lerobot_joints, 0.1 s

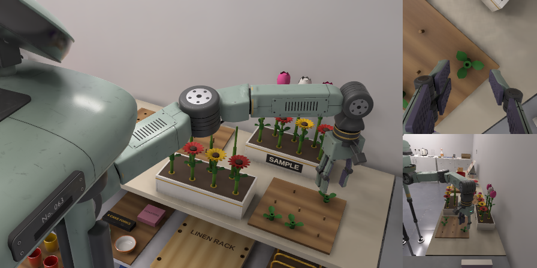R joints 21 101 92 51 80 95 73, 684 -488 77, -1 0 -100, 57 -82 -1, 51. Torso joints 602. Base. Camera -278 -447 799, 79 27 -55, 35 -94 4
{"j1.pos": 20.7, "j2.pos": 100.8, "j3.pos": 92.4, "j4.pos": 51.5, "j5.pos": 79.7, "j6.pos": 95.1, "j7.pos": 72.5, "grip.pos": 43, "t1.pos": 602.3, "forward.pos": 0.0, "left.pos": 0.0, "turn_left.pos": 0.0}

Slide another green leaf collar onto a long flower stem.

{"j1.pos": 20.6, "j2.pos": 100.4, "j3.pos": 92.5, "j4.pos": 51.7, "j5.pos": 80.1, "j6.pos": 94.4, "j7.pos": 72.6, "grip.pos": 43, "t1.pos": 602.4, "forward.pos": 0.0, "left.pos": 0.0, "turn_left.pos": 0.0}
